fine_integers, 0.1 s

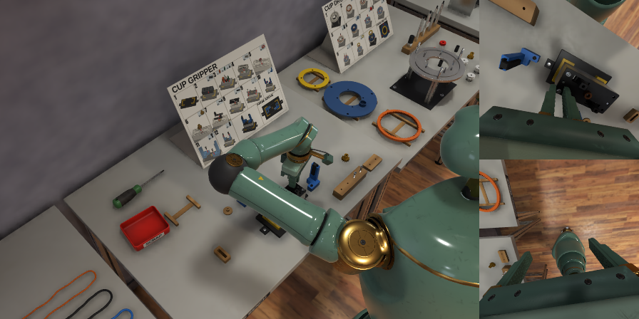R 330 -360 232, -1 0 -100, -77 -64 0, 110. L 439 226 99, 0 0 -100, -70 71 0, 14. Base. Camera -325 598 1184, 62 -17 -76, -26 -97 0
33002,-35987,23248,28469,-13259,-98,11000,43858,22644,9941,-11876,29051,-58,1390,0,0,0

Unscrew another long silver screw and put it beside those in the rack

32992,-35969,23269,28471,-13259,-93,11000,43903,22640,9897,-5309,30946,-65,1390,3,19,-2
